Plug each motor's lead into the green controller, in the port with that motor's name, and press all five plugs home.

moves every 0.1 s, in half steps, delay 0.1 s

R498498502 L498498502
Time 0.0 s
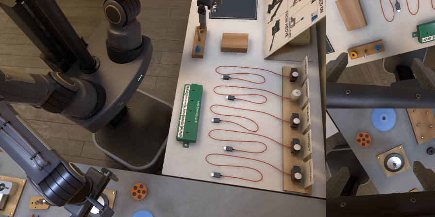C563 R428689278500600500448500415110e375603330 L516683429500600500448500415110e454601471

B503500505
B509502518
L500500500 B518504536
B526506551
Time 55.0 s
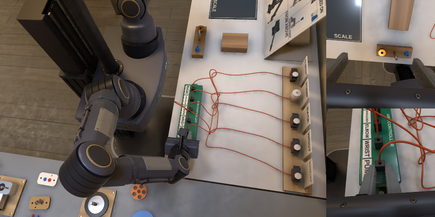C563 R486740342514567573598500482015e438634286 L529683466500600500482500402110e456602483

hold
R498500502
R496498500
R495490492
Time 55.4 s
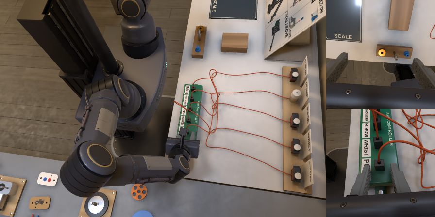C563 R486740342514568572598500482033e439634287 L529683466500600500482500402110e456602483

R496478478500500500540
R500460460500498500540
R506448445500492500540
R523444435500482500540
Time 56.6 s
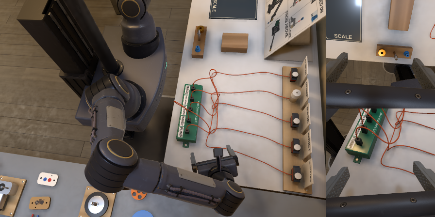C563 R506722317487568572598500518110e452637288 L529683466500600500482500402110e456602483

R504498500
hold
hold
hold
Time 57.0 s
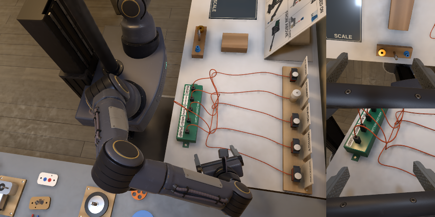C563 R508722317485568572598500520110e454638288 L529683466500600500482500402110e456602483

hold
hold
hold
hold
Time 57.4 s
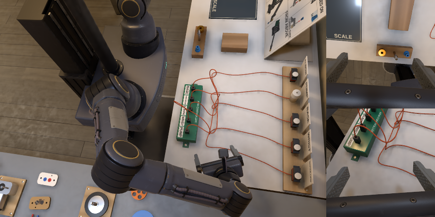C563 R509722317485568572598500520110e454638288 L529683466500600500482500402110e456602483

hold
hold
hold
hold
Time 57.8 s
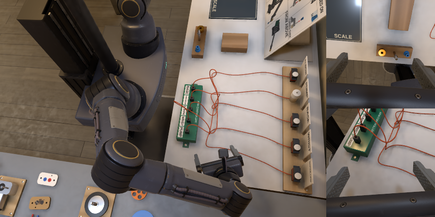C563 R509722317485568572598500520110e454638288 L529683466500600500482500402110e456602483

done
